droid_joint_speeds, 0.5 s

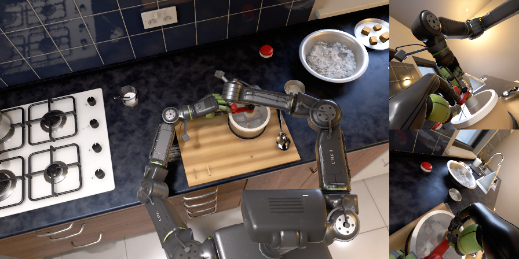R joints 108 15 -104 76 79 -108 125, 562 -139 163, 0 -1 -100, 33 -94 1, 7, tips 19 38 122, 22 54 122, 5 66 126, -10 43 56, -22 42 51. L joints 60 17 -48 61 135 -61 -79, 561 -50 149, -1 -82 -58, 0 58 -82, 3, tips 15 -38 124, 21 -55 125, 4 -56 126, -12 -56 122, -28 -58 109. Torso joints 385. Base. Camera -39 186 1263, 44 -7 -89, -25 -97 -4

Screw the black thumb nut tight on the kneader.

[0.00, 0.00, 0.00, 0.00, 0.00, 0.00, 0.00, 1.00, -0.003, 0.000, 0.000, 0.000, 0.000, 0.000, 0.000, 0.000, 0.000, 0.000, 0.000, 0.000, 0.000, 0.000, 0.000, 0.00, 0.00, 0.00, 0.00, 0.00, 0.00, 0.00, 0.96, 0.000, 0.000, 0.000, 0.001, -0.002, 0.000, 0.000, 0.000, 0.000, 0.000, 0.000, 0.000, 0.000, 0.000, 0.000, 0.000, 0.000, 0.000, 0.000]
